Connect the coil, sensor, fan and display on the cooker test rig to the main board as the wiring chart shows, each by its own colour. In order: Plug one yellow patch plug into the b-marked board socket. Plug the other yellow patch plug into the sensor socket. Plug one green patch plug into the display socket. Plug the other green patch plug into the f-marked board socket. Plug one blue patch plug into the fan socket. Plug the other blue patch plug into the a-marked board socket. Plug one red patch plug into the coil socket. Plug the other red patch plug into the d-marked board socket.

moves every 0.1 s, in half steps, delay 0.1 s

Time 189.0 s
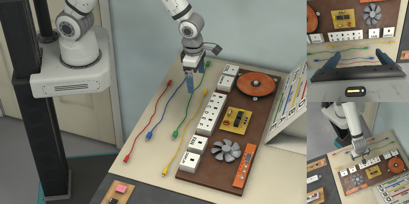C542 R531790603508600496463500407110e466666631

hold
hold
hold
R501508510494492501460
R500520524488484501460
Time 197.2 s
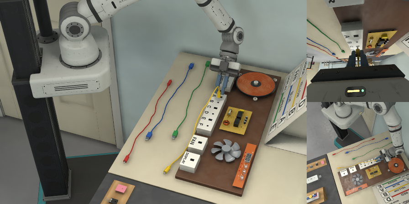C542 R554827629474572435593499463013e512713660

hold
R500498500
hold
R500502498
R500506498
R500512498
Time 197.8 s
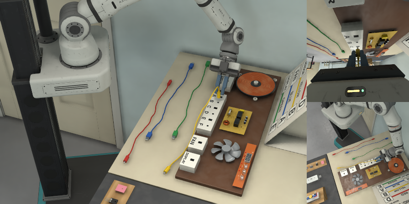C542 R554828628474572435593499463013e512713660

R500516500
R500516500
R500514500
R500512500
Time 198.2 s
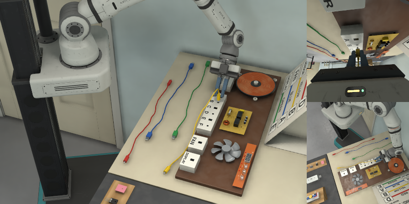C542 R554831628474572435593500463013e513716660

R500510500
R500510500
R502514500
R502518500
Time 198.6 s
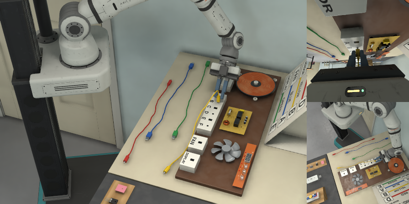C542 R554833628474571435593500462013e514717660

R502520500
hold
hold
hold
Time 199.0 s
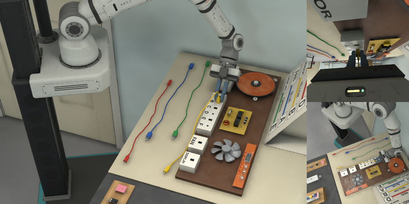C542 R554834628474571434593499462013e515719660

R502502498
R502498498
R502496498
hold
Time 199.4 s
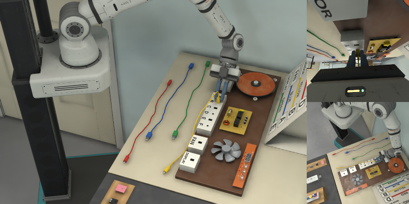C542 R554834628474572435593500462013e514718660

hold
R502502498
R502508498
hold
hold
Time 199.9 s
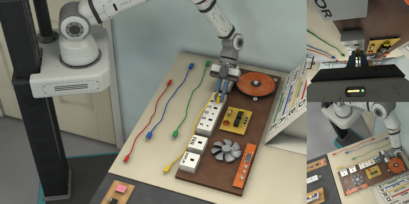C542 R554834628474571435593500462013e515719660

R502506498
R500502498502500498515
R500502498502500498512
hold
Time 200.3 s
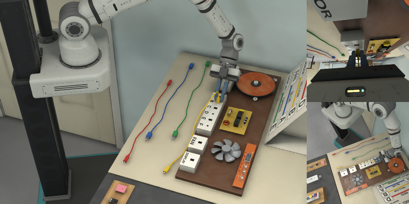C542 R554834628474571435593499462016e514718660

R500500500500498500500
R500496500
R502480504
R503458508502502500500
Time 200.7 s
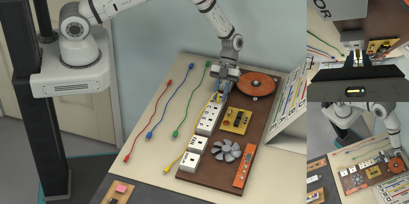C542 R554834628474571435593499463025e514717660

R503434512508506495500
R501422512517514490500
R492428497529526485500
R482442477538536481500
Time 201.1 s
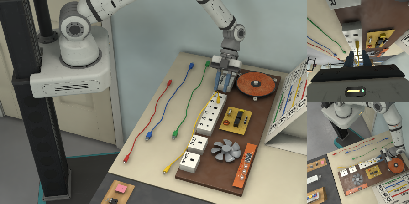C542 R555821630474578443590498457025e508704656

R475462462542542478500
R470478456542546478500
R470492456538548479500
R472498454536548477500
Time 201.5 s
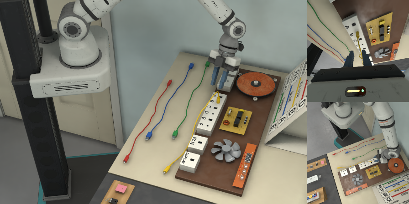C542 R549814623475594476573502431025e499691640

R472500454534550475500
R472502454530552475500
R472502456526554474500
R472504458522556474500
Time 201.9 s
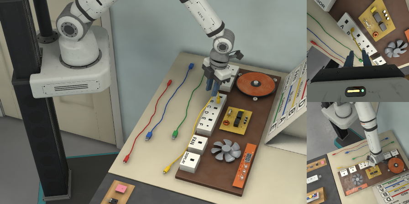C542 R544814613490599505544509411025e491685626

R472504456518558474500
R472504456514560475500
R472506456508562477500
R472506454504562480500
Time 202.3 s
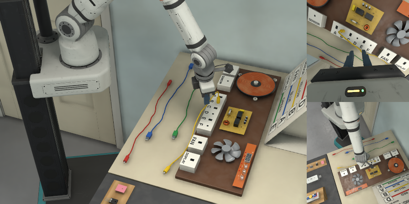C542 R538815604513598516506515401025e482681618

R472508452499560484500
R472508450495560486500
R472508452489560493500
R470510452488560497500
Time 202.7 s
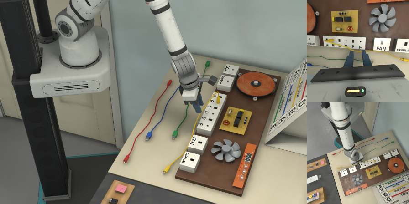C542 R532817594529596505465515408025e478679614

R472512452486558499500
R471512448484558501500
R473512448482558502500
R473514448482558500500
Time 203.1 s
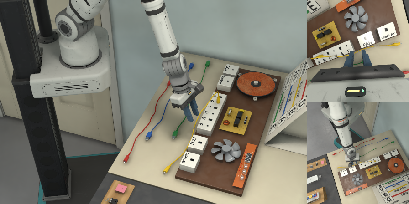C542 R526819584526595483430507429025e478679614

R473516446482558500500
R471516442484560501500
R467516441486562505500
R463516439489564507500
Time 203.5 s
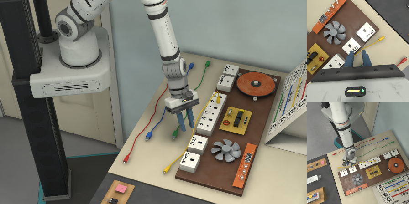C542 R520822572514592463407499464025e482684612

R459514439493564507500
R457512442498566504500
R453514442506566497500
R453516442511564491500
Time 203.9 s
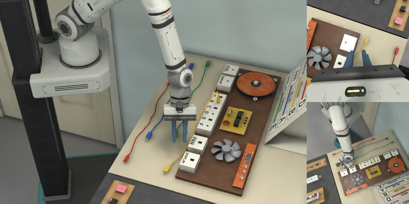C542 R511825560491591459401495511025e483689605

R453520444513560487500
R457522450511552487500
R471526466509538493500
R487526485508522497500
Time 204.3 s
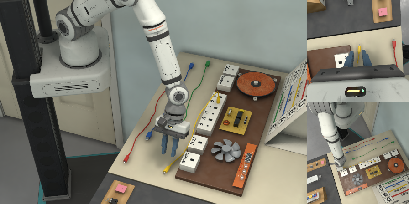C542 R502830549485595472413501549025e479693594

R498516496
R500506500500502498500
hold
hold
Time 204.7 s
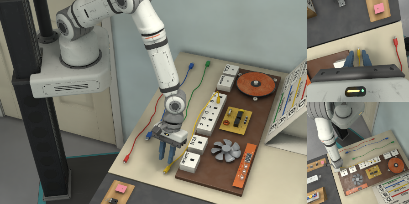C542 R501833548484596475416500555025e479695593

R502506502497500506500
R504514504491502513500
R505520506481504518500
R505522508472504521500
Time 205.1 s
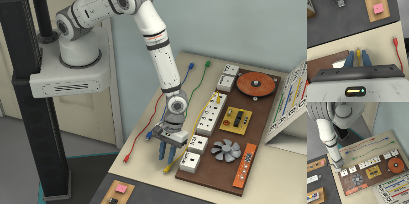C542 R501835548478593472417498555025e484699594

R503524508468500519500
R503528508467498517500
R501534506477498510500
R502538504486500503500
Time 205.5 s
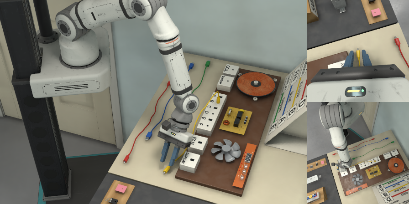C542 R502840550467582453417499556025e494708598

R500534502
R498524500
R498512500
hold
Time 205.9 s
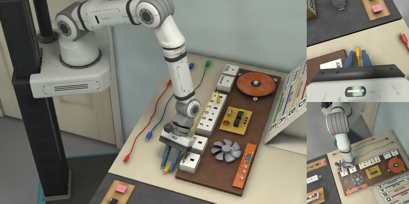C542 R502846551466580450417501556025e496713598

R500500500
R500500500500500500475
hold
hold
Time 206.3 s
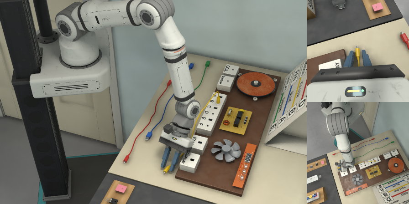C542 R502847551466580450417501556017e496713598

R500498500
hold
R500492500
R500484500
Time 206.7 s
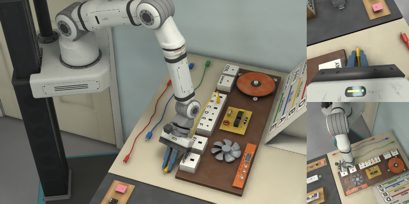C542 R502847551466580450417501556013e496712598

R502472502
R505462506
R507452509
R507452511
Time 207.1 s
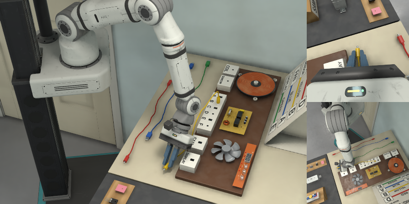C542 R503840551466580450417501556013e494706600

R507458509
R505468508
R502482504
hold
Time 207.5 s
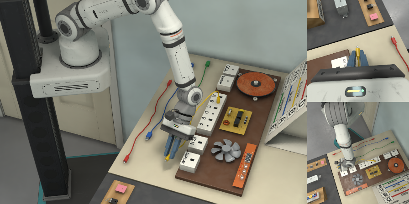C542 R504832553467580450417501556013e492701603

hold
hold
hold
R503494508500494498500
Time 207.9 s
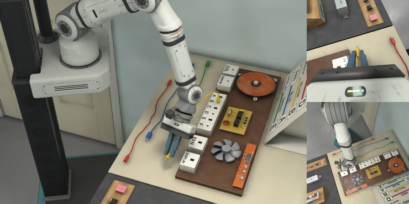C542 R504832553466580450417501556013e492701603

R508490519501488494500
R520492544505476488500
R532502565510466481500
R539508581518460474500
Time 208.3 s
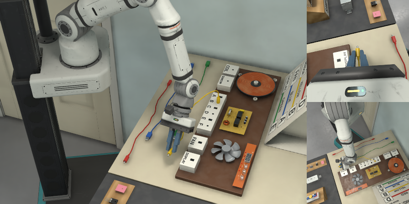C542 R508831561481583448410506542013e491696608

R544508587527460469500
R546504584535464469500
R545500580542468472500
R545498574545468482500
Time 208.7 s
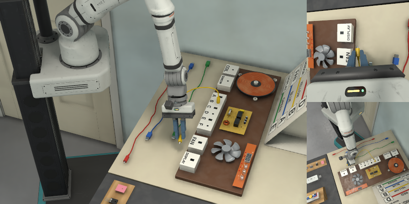C542 R517832578511594467404519521013e487689611

R547494572545468488500
R551492574549466492500
R555488577552464495500
R557488577549460506500
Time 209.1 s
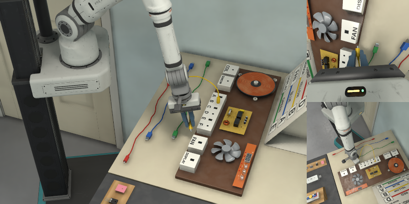C542 R527831594521598503402521504012e485688610

R561486577544456516500
R559486579536454525500
R560486583533452531500
R562484589537454533500
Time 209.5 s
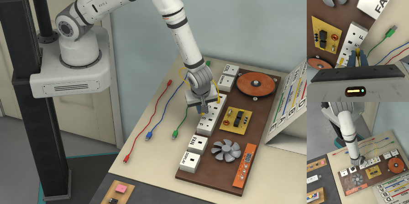C542 R540828610499594534403508476012e494696613

R567482597541458533500
R567478603543460532500
R566476607541458531500
R562478611536458527500
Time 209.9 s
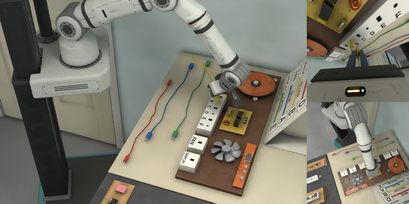C542 R553824630465577553414496448012e509715621

R558478613530458521500
R552482612523458514500
R547488604519462508500
R535510581512472505500
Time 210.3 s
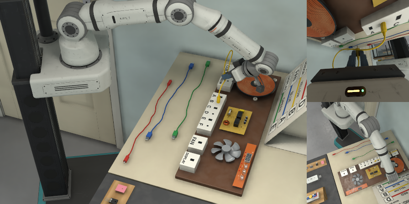C542 R565820652441563550434497425013e519737635

R523532554508484501500
R510538527504492500500
R503530510502498498500
R500516504
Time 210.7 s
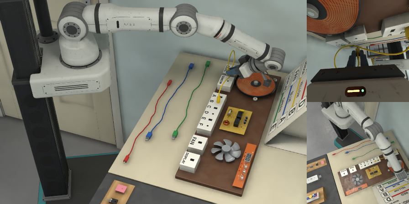C542 R568826660436561547440499420013e521751640

hold
hold
hold
R502504500
R502508500
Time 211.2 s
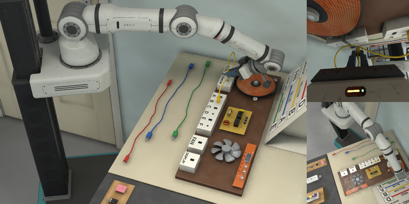C542 R568827660437561547440500420013e521752640

R502514500
R500516500
R500516500
R500514500
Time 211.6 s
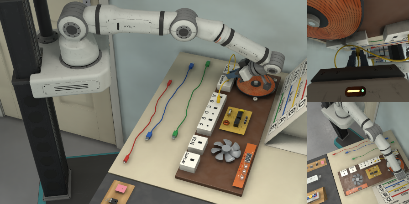C542 R568831660436561547440500420013e521756640

R500512500
R500510500
R500514502
R500518502
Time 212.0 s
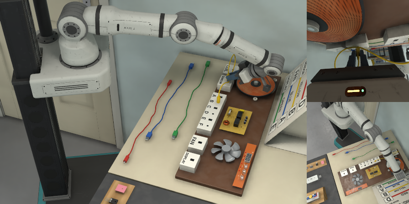C542 R568832660436561547440500420013e521759640

R500520502
R500522502
R500520502
hold
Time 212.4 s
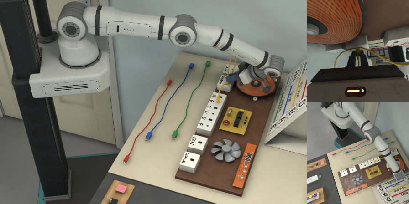C542 R568833660436560547440500420013e520762640

hold
hold
R502508502
R502500502
hold
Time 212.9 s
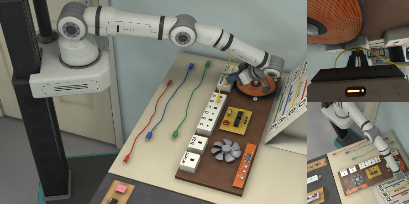C542 R568833660436560547440499420013e521760640

hold
R502498500
R502496500
hold
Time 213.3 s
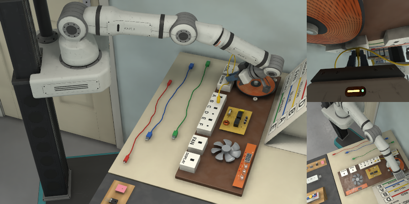C542 R568833660436561547440499420013e521759641

R502496500
hold
hold
R502490500
R502484500
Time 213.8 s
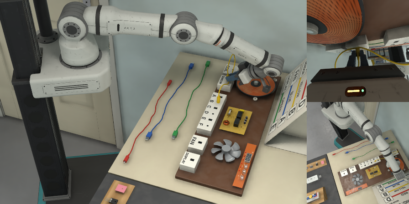C542 R568833660436561547440499420013e521758641

R502478500
R500476500
R494476503495500494500
R486474505491500489500
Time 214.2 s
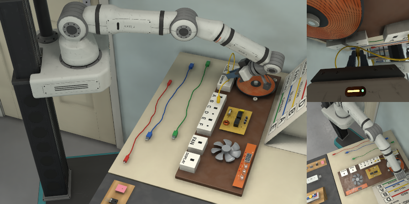C542 R568829660437562547440499420013e521751641

R477470510486500483500
R467474513484500477500
R463478513484500475500
R463482511484500477500
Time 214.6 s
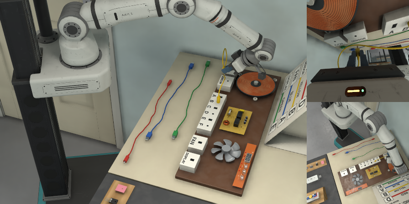C542 R562824663448575540440500420013e517725644

R473490510487500485500
R482496506491498491500
R492498503
R498498500
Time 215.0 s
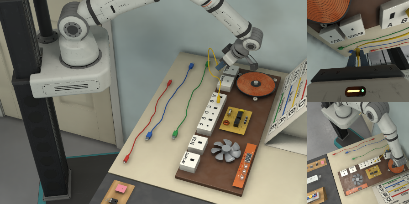C542 R558822664454582534440499420013e513714647

hold
hold
hold
R506502497
R514504495
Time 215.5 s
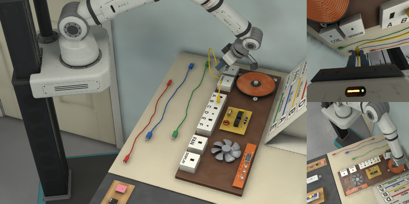C542 R558822664453582534440499420013e513715647

R523508490502502502500
R531512487505502506500
R535518487509500513500
R535520487514500519500
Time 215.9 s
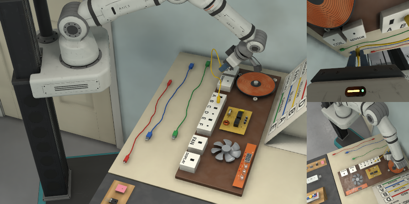C542 R563824662451580536440499420013e517725645

R527518490518500523500
R515514493518500523500
R508510497516500521500
R504506500511500515500
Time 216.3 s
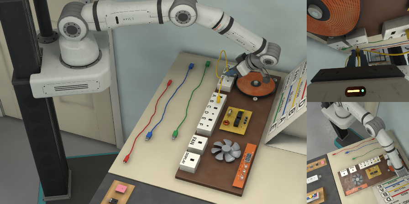C542 R568828660440567544440499420013e521748641

R500502500507500509500
hold
hold
hold
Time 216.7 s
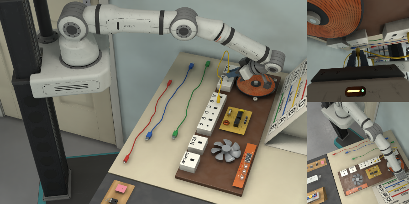C542 R568828660436561547440499420013e521754640

R498502500
R496504500
R498508500
R498512500
R500514500
